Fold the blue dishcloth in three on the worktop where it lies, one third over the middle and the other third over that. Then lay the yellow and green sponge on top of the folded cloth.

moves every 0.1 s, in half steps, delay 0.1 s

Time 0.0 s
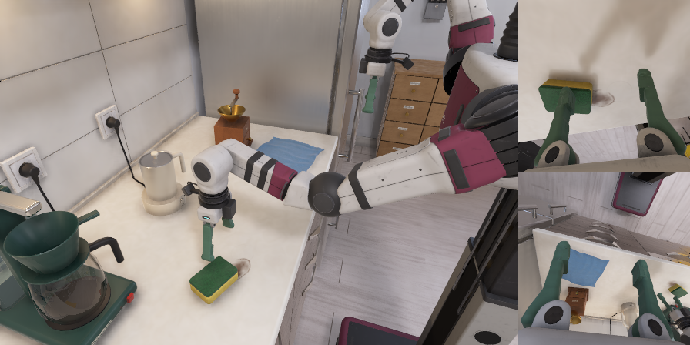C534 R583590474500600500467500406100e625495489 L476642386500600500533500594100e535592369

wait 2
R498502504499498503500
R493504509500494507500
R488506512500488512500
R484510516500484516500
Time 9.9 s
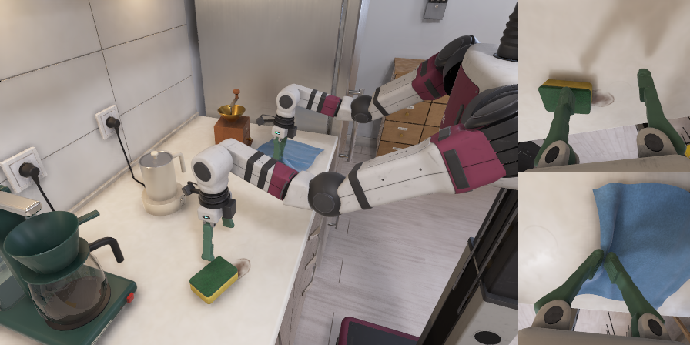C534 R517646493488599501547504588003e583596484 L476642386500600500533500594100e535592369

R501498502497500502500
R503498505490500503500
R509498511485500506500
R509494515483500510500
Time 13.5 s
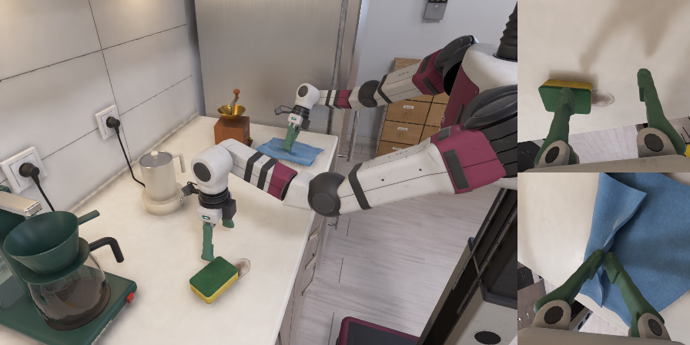C534 R526648509465584458540554574002e592589498 L476642386500600500533500594100e535592369

hold
hold
hold
hold
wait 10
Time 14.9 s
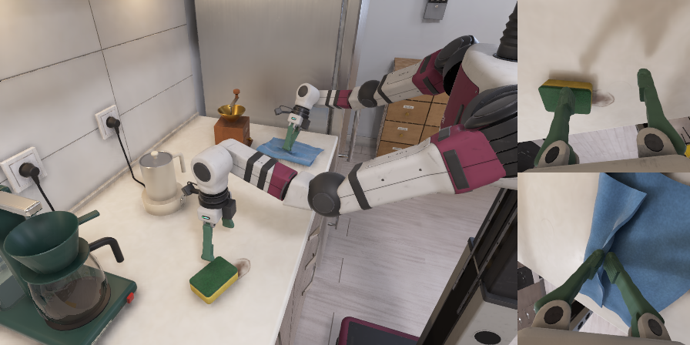C534 R526648509465584458540554574002e592589498 L476642386500600500533500594100e535592369

hold
hold
hold
R501500497500500500524
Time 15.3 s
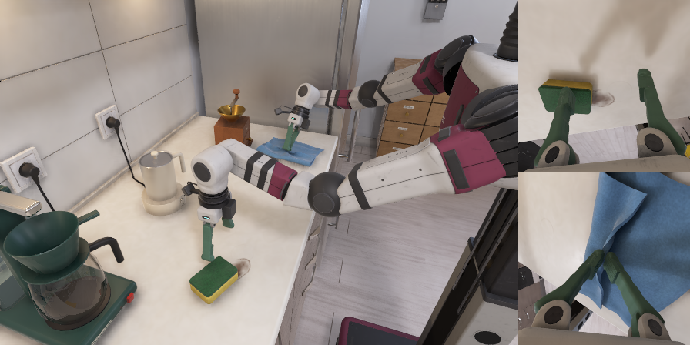C534 R526648509465584458540554574002e592589498 L476642386500600500533500594100e535592369

hold
R500500500
hold
hold
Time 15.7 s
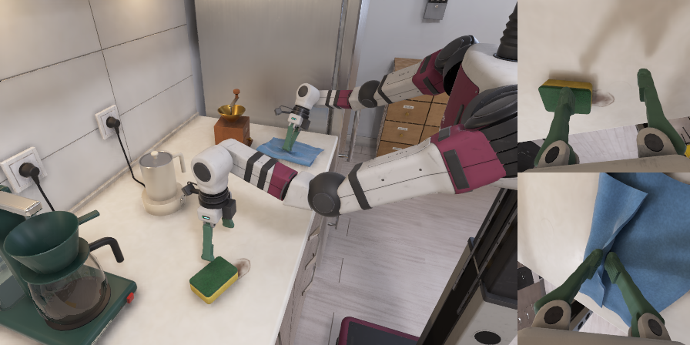C534 R526648509466584458540554574012e592589498 L476642386500600500533500594100e535592369

hold
hold
hold
R501496502500500500481
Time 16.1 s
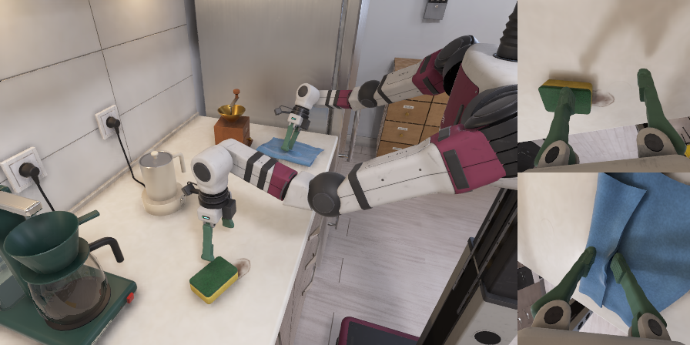C534 R526648509465584458540554574026e592589498 L476642386500600500533500594100e535592369

R503490505
R507480512501500502492
R511470519
R517470525509498495500
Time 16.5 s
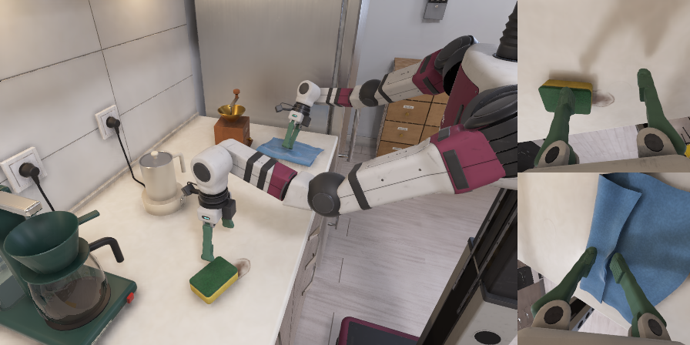C534 R527643512465584458540554574017e595588500 L476642386500600500533500594100e535592369

R524480532518496487509
R527494537526496485500
R524502540530498484500
R525504541532500483500
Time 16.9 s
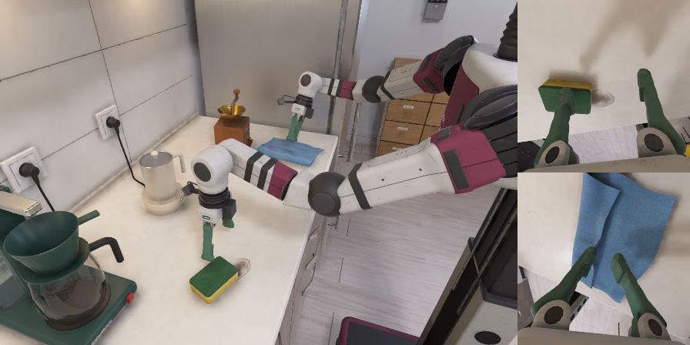C534 R532641518474592471542538582026e597587502 L476642386500600500533500594100e535592369

R523500542533500485500
R521498543533502485500
R519496544531504489500
R515494537525502492500
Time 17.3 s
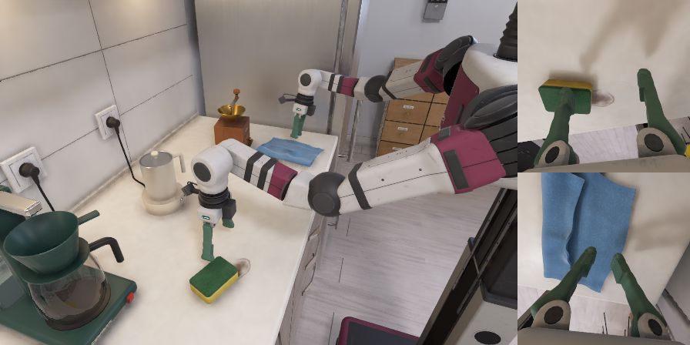C534 R537641528484599495546512588026e599587503 L476642386500600500533500594100e535592369

R510494524518502494500
R503496512510502497500
R500498504503500498500
hold
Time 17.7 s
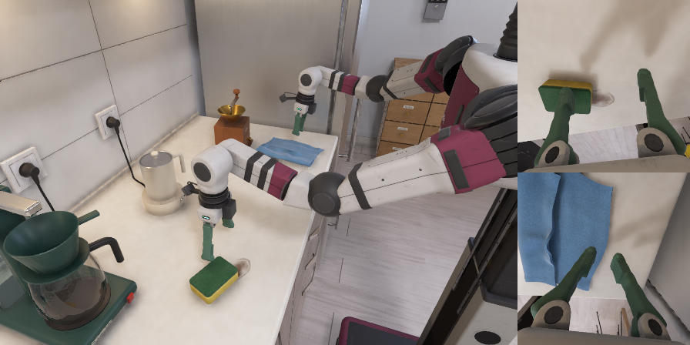C534 R539640533488599507548500588026e600586504 L476642386500600500533500594100e535592369

hold
R500512500
R500528500
R500540500
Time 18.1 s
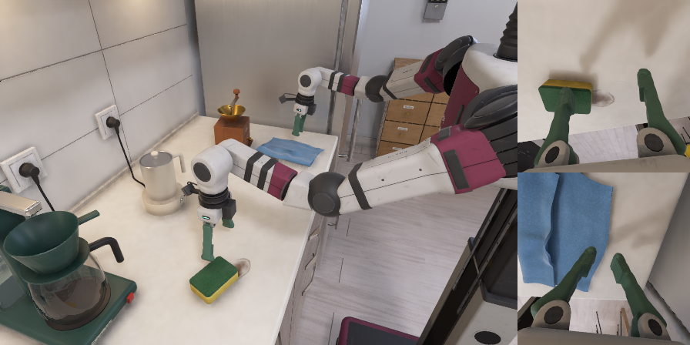C534 R539643533488599507547500588026e599587503 L476642386500600500533500594100e535592369

R503544501
R503538501
R500526500500500500494
R498512497
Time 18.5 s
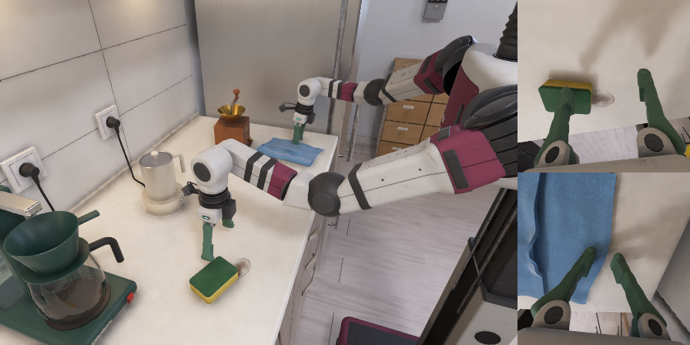C534 R539651533488599506547500588026e598589501 L476642386500600500533500594100e535592369

R497504495501500502487
R496504493
R496504493500500500483
R497504495
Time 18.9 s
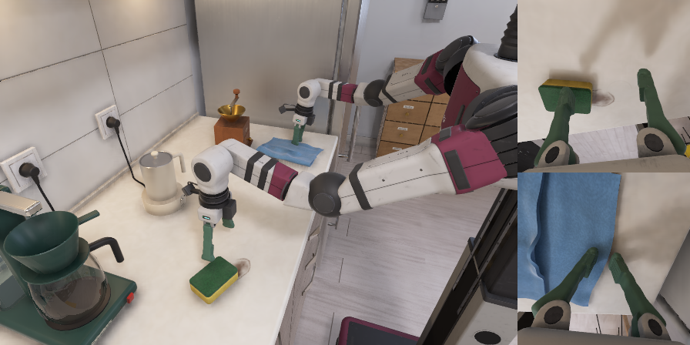C534 R538651532487599507547500588012e598590501 L476642386500600500533500594100e535592369

R497502495500500500494
R499502494
R500502496
hold
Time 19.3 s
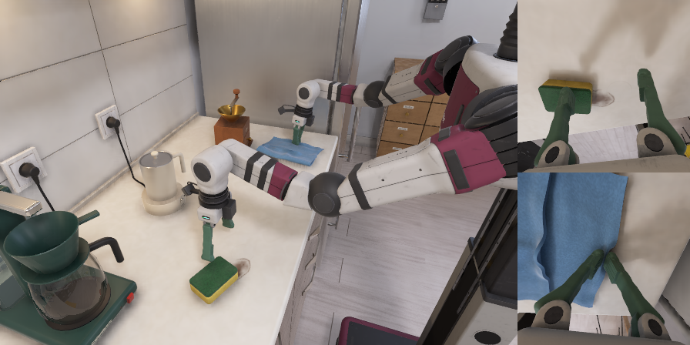C534 R538652531487599507547500588003e598590500 L476642386500600500533500594100e535592369

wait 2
R499498498
R497490495
R495480491
R491472485
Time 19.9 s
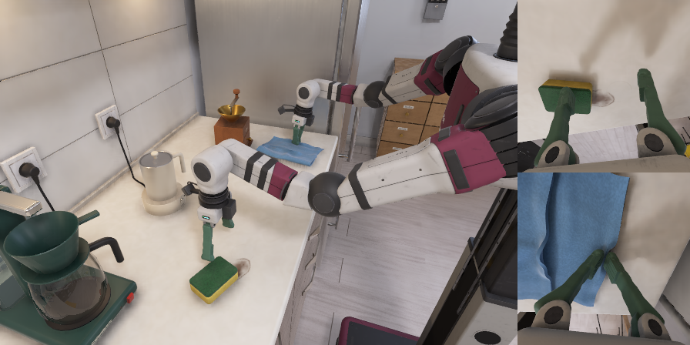C534 R537651530487599507547500588003e598590500 L476642386500600500533500594100e535592369

R490472480
R494484485
hold
hold
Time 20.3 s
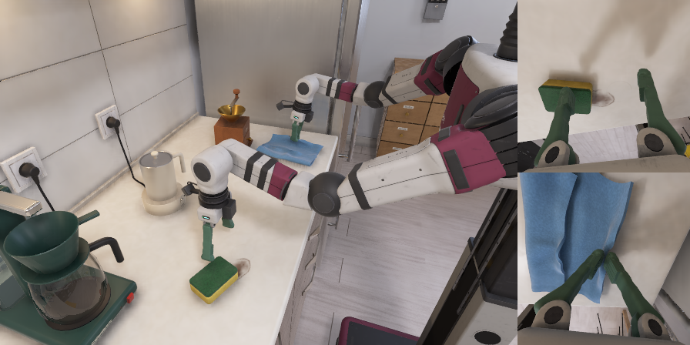C534 R536646527487599507547500588003e598590500 L476642386500600500533500594100e535592369

R500500500
hold
R495494491
R488486479
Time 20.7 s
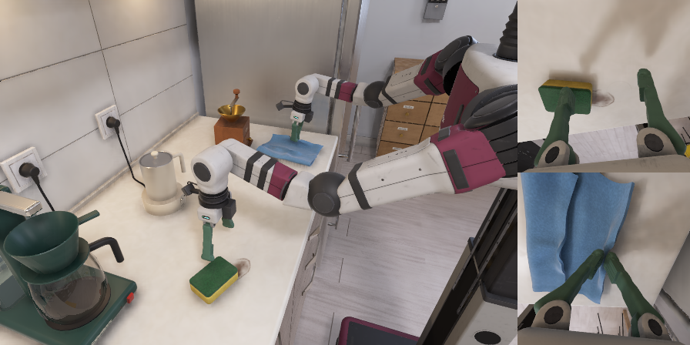C534 R535646527487599507547500588003e598591500 L476642386500600500533500594100e535592369

R479480461
R472480445
R466488439
R466496439
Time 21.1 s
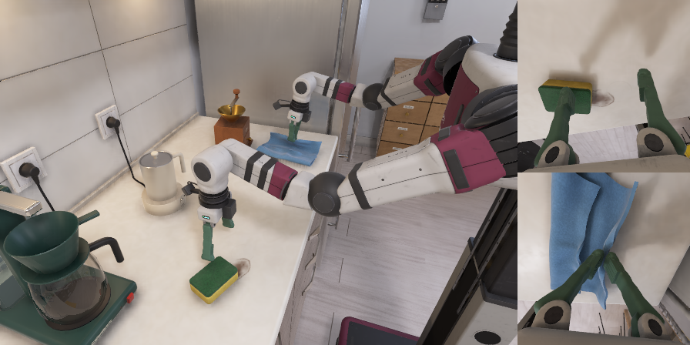C534 R530642517487599507547500588003e594593496 L476642386500600500533500594100e535592369

R471506447499500498500
R476516456
R483520468
R489520478
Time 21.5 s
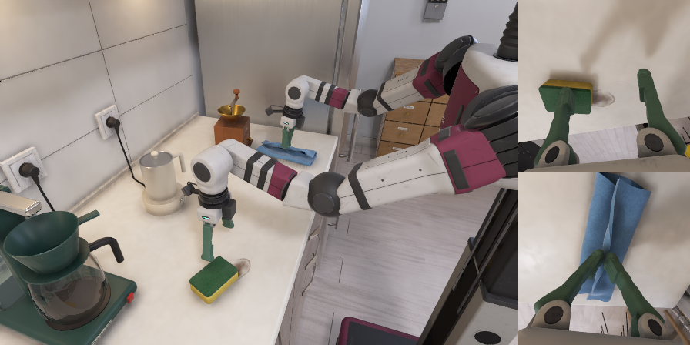C534 R525644507488599507547500588003e590595491 L476642386500600500533500594100e535592369

R493514488
hold
hold
R500502496501500502510 L500498496500496500500
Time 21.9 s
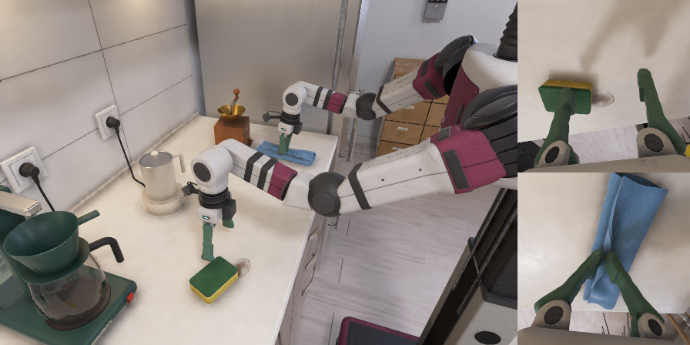C534 R523647504488599506547500588003e589596489 L476642386500600500533500594100e535592369

R497506490500500500523 L499496491501488497500
R495506487500500500500 L500492484502478496500
R491504485500500500525 L498488478502472496500
R491502485 L498488473501466495500
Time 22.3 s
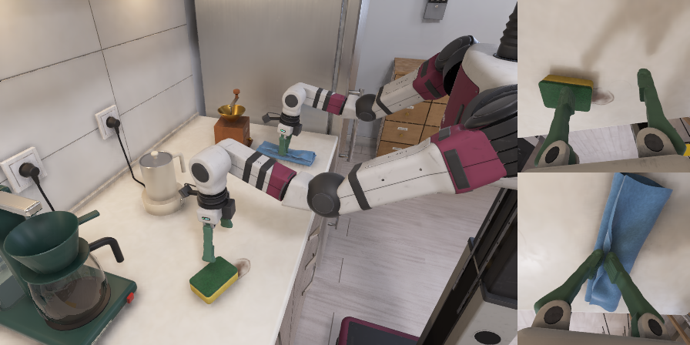C534 R522648502488599507547500588004e588597487 L476641384502600501521499598100e534592366

R492496486500500500523 L498486473502464492500
R495478491 L496488474502464492500
R496460493500498500513 L497490476503462493500
R497448488499488503500 L499492475501462495500
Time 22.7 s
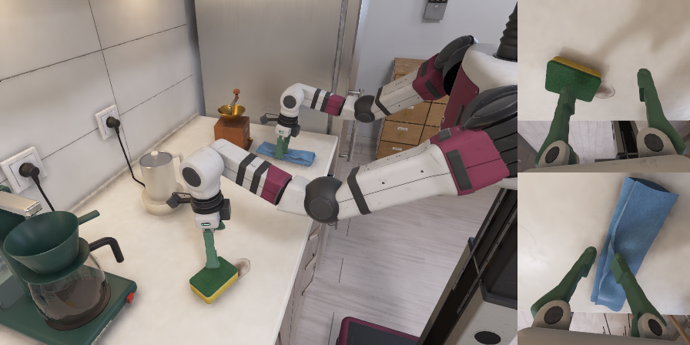C534 R520644499488599507547500588031e586596487 L475638378506600504494497600100e531591361

R497446479499478505505 L499494475501464495500
R498460473499470505500 L499496475503464493500
R499476470497466507506 L500496477503462493496
R499484470497464507500 L498496478502462492500
